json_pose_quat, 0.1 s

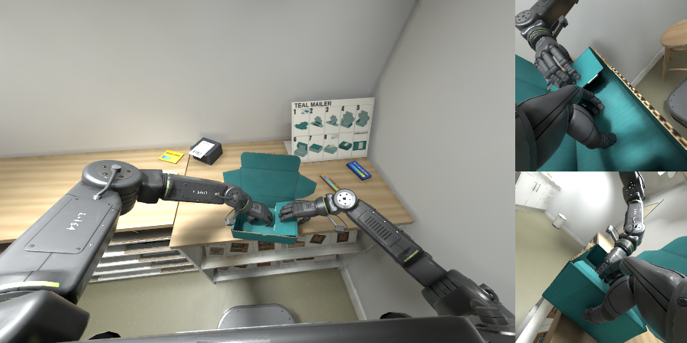R 410 -141 918, 4 37 -93, 9 92 37, 57, tips 13 5 105, 17 75 105, 3 75 105, -10 74 102, -23 75 92. L 428 -27 875, 0 0 -100, 12 99 0, 43, tips 12 -12 104, 17 -69 105, 3 -67 105, -11 -68 102, -23 -70 92. Base. Head -3 48. Camera 130 -6 1511, 67 -3 -74, -5 -100 0
{"right": {"position": [0.410, -0.141, 0.918], "rotation": [0.010, 0.047, 0.981, 0.190], "gripper": 0.057, "thumb": [0.013, 0.005, 0.105], "index": [0.017, 0.075, 0.105], "middle": [0.003, 0.075, 0.105], "ring": [-0.010, 0.074, 0.102], "little": [-0.023, 0.075, 0.092]}, "left": {"position": [0.428, -0.027, 0.875], "rotation": [0.000, 0.060, 0.998, -0.001], "gripper": 0.043, "thumb": [0.012, -0.012, 0.104], "index": [0.017, -0.069, 0.105], "middle": [0.003, -0.067, 0.105], "ring": [-0.011, -0.068, 0.102], "little": [-0.023, -0.070, 0.092]}, "base": [0.000, 0.000, 0.000], "head": [-0.052, 0.837]}

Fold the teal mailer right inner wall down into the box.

{"right": {"position": [0.409, -0.139, 0.906], "rotation": [0.009, 0.044, 0.986, 0.158], "index": [0.018, 0.073, 0.106]}, "left": {"position": [0.428, -0.025, 0.869], "rotation": [-0.001, 0.060, 0.998, -0.001], "thumb": [0.013, -0.012, 0.105], "index": [0.017, -0.067, 0.105]}, "head": [-0.055, 0.837]}
